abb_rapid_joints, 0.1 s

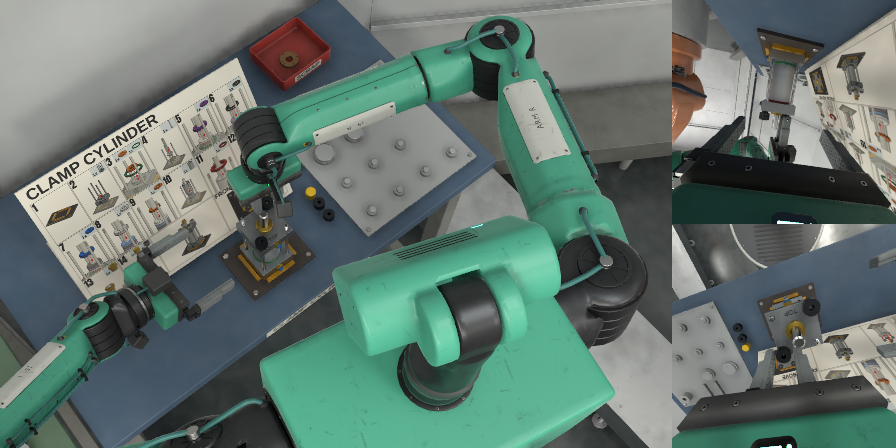R joints 81 20 -97 102 -101 82 -101, 512 -3 150, 0 0 -100, -9 100 0, 27. L joints 44 64 -84 114 -5 21 54, 464 134 138, 26 -94 -21, 96 26 0, 110. Torso joints 765. Base. Camera -90 230 1436, 36 -22 -91, -46 -89 4
T_ROB_R: MoveAbsJ [80.7,19.6,-97.0,102.0,-100.9,82.1,-101.4], vmax, fine, tool0;
T_ROB_R: g_MoveTo 26.9;
T_ROB_L: MoveAbsJ [43.9,63.6,-84.2,113.6,-4.8,20.9,54.4], vmax, fine, tool0;
T_ROB_L: g_MoveTo 109.5;
Set_torso [765.3];
Set_base [0.0,0.0,0.0];

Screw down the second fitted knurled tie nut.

T_ROB_R: MoveAbsJ [81.5,19.4,-97.8,101.8,-100.3,81.4,-116.9], vmax, fine, tool0;
Set_base [0.0,0.2,0.0];
